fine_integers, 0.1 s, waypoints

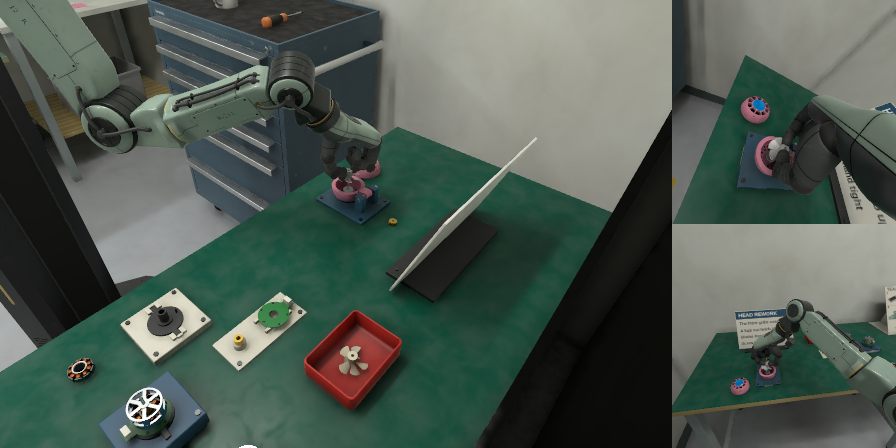R 647 67 65, 0 0 -100, 82 57 0, 2, tips 23 40 129, 24 68 130, 8 54 76, -14 52 67. Base. Camera 711 -661 569, -9 75 -66, 99 13 1
64739,6724,6532,14534,27834,-26,193,2256,4018,12866,2444,6835,13036,816,5408,7583,-1420,5211,6735,0,0,0

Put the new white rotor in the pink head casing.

64676,6747,6296,14549,27843,62,0,2326,4557,12596,2505,6253,12747,817,5324,7639,-1424,5218,6737,14,0,3
